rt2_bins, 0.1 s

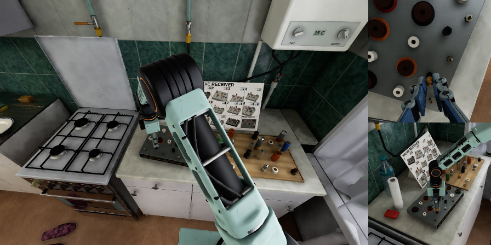R 477 344 95, 0 0 -100, -89 -45 0, 14. Base. Camera 2 143 712, 72 7 -69, 10 -100 0

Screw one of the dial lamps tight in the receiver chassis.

0 128 128 128 128 128 106 240 128 128 128
